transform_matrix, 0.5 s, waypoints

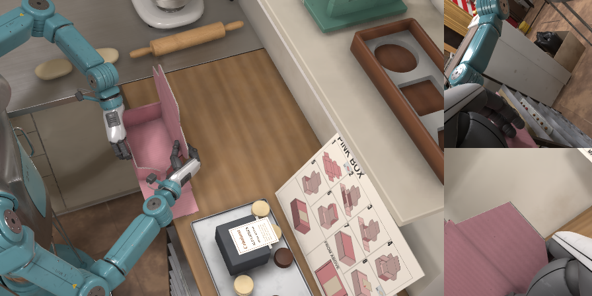R 539 9 1011, 13 99 -6, 99 -13 4, 0, tips 15 38 124, 21 49 125, 2 50 125. L 386 83 970, 20 -3 -98, 15 99 0, 50, tips 15 -14 124, 21 -79 125, 4 -79 126. Base. Camera 242 -851 2353, 25 50 -83, 93 -37 6
right matrix: -0.033 0.991 0.130 0.539 0.064 -0.128 0.990 0.009 0.997 0.041 -0.059 1.011; gripper: 0.000; thumb: 0.015 0.038 0.124; index: 0.021 0.049 0.125; middle: 0.002 0.050 0.125
left matrix: -0.969 0.149 0.199 0.386 0.146 0.989 -0.030 0.083 -0.201 0.000 -0.980 0.970; gripper: 0.050; thumb: 0.015 -0.014 0.124; index: 0.021 -0.079 0.125; middle: 0.004 -0.079 0.126
base: 0.000 0.000 0.000

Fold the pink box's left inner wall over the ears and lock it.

right matrix: -0.027 0.985 0.172 0.559 0.071 -0.170 0.983 0.009 0.997 0.039 -0.065 1.009; thumb: 0.015 0.065 0.112; index: 0.019 0.030 0.116; middle: 0.005 0.039 0.119
left matrix: -0.960 0.194 0.201 0.409 0.189 0.981 -0.045 0.088 -0.206 -0.005 -0.978 0.969; thumb: 0.014 -0.014 0.124; middle: 0.003 -0.079 0.126
